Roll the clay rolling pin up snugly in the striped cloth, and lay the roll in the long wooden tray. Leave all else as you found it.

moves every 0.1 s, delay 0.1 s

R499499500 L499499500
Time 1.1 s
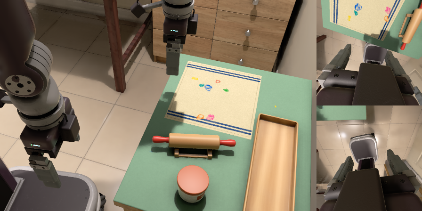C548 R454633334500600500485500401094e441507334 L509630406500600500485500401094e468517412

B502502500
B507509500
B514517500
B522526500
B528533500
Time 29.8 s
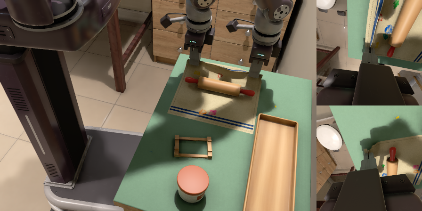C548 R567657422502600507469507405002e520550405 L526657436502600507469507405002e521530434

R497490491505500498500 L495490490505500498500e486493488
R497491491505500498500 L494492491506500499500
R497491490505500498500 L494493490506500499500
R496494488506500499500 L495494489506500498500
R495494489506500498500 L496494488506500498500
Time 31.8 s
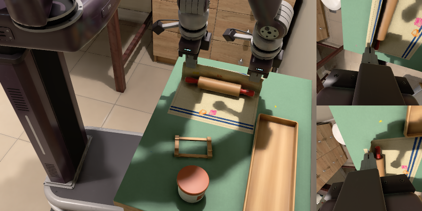C548 R564650411510595529470530409002e517540390 L522650424506598519470519407002e511525421

R497499494506500498500 L497501494496500501500
R497500493505500498500 L497501494497500501500
R497501493505500498500 L497501493498500501500
R497502493505500498500 L497502494498500500500
R497502494504500499500 L497503494498500500500
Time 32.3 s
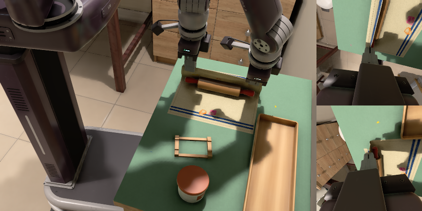C548 R563651408513592538471540413002e515542385 L521651421504599513469514406002e511525421

R496503495504500499500 L497503495
R496504495503500499500 L497503496
R497504496503500499500 L497503497
R497504497 L498504497
R497505497502500499500 L498505497
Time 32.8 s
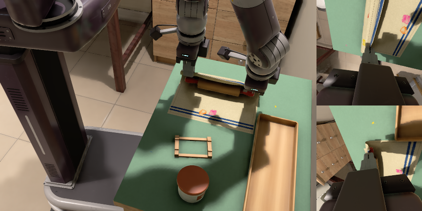C548 R562653404515588544472547416002e514545380 L520653418504599511469512406002e510527419

R498505497502500499500 L498505497
R499504498 L498505498
R499503499501500500500 L498504499
R500502499 L498502500
hold
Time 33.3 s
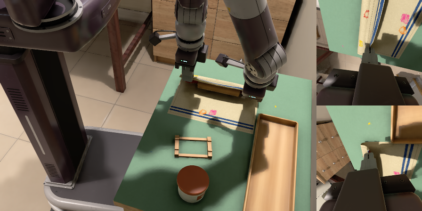C548 R561655403515587547473549417002e513548378 L519656416504599511469512406002e510530418

R499499500500500499500 L499500501
hold
R499499501
hold
hold
hold
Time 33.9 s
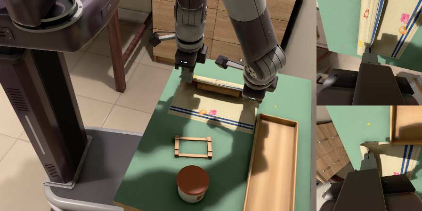C548 R561656403516587547473550418002e513548378 L519656416504599511469512406002e510530418

L499499502
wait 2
L499500501
hold
L499500501
R499500501 L499501501
R499501501 L499502500
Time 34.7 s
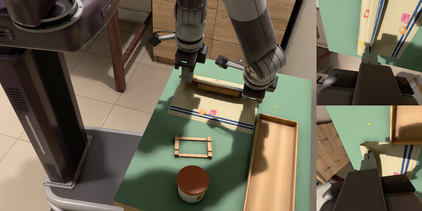C548 R561656403516587547473550418002e513548378 L519656416504599511469512406002e510530418

R499502501 L499503500
R499503500 L499503500500501500500
R499502500 L498502500
R499501500500500500515 L498501499500500500514
R499501499500500500505 L498500499500500500505
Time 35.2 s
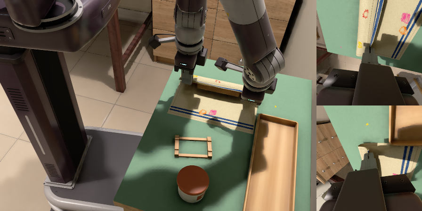C548 R561657403516587547473550418002e513550378 L519658416504599511469512406002e510532417

hold
R499500498 L499499499500500500496
R499499498500500500511 L499499498500500500511
R499499498 L498500498
R499498498 L498500499
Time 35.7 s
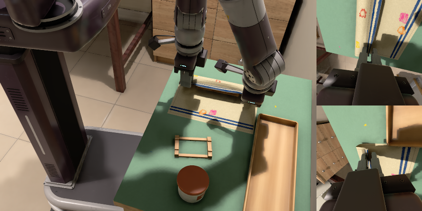C548 R561658401516587548473550418014e513550377 L519658415504599512469512406014e510532416

R499497499 L498499500
R498496498500500500503 L499496500
R498494497 L499494500
R498491496 L498492501500500500503
R497488495 L498490501
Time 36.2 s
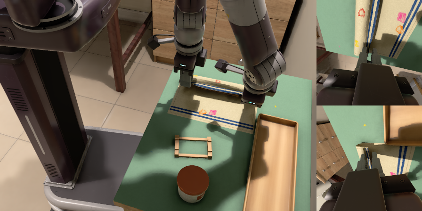C548 R561656400516587548473550418017e513549376 L519656414504599512469512406014e509531416

R496488495 L499488501
R497487495 L499488501
R497488497 L499488500
R498490498 L499488500
R498492499 L499488503499500500500
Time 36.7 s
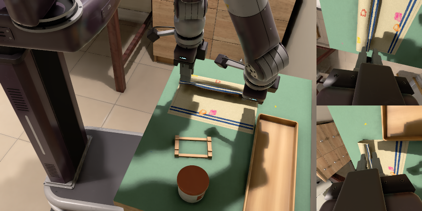C548 R560650397516587548473550418017e512543375 L518650413504599512469512406017e508525418

R499493500499500500500 L501488506499500500505
R499494501497500501500 L503489511498500500500
R498495502496500501500 L503489516497500499500
R499496503495500501500 L503489521496500499504
R499496503494500502500 L504490523496500500500
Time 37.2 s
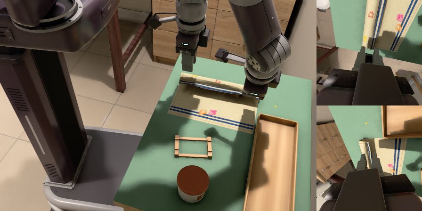C548 R559647397515589544472546416017e511539375 L520644418504600508468509406026e509519422

R499497502494500502500 L503491526496500500503
R499497502495500502500 L503493526497500500500
R498497503494500502500 L503495528498500500503
R497497504494500502500 L505497530499500500500
R496497505493500502500 L507497532499500499504
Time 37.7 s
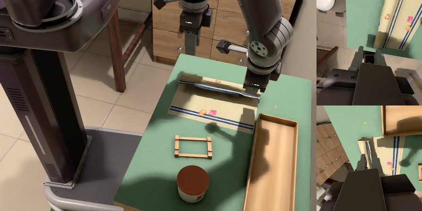C548 R559646398511593534471536411017e512536379 L523640432504600501468503405032e511514436

R496497506493500502500 L510497534499500499500
R495498507493500503500 L512498534499500500500
R495499506493500502500 L512499530499500500500
R496499505494500502500 L510500524499500500503
R497498504496500501500 L506499517
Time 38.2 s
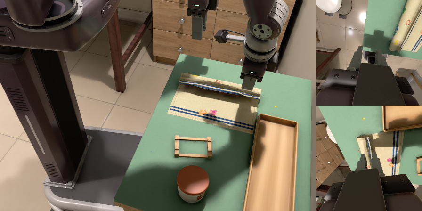C548 R557645401508597522469524408017e513532386 L529640448505600498468500405039e514514453

R497499502 L502499510
L500499504
R499499500
hold
hold
